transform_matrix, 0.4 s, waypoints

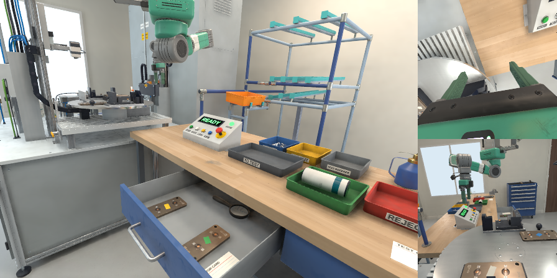R 70 -484 502, -6 -3 -100, -45 89 0, 95. Camera 26 1005 528, -20 -94 -28, -98 20 5
matrix: -0.892 -0.448 -0.058 0.070 -0.447 0.894 -0.029 -0.484 0.065 0.001 -0.998 0.502; gripper: 0.095

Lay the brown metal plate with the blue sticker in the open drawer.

matrix: -0.859 -0.508 -0.055 0.102 -0.507 0.861 -0.033 -0.480 0.064 0.000 -0.998 0.502
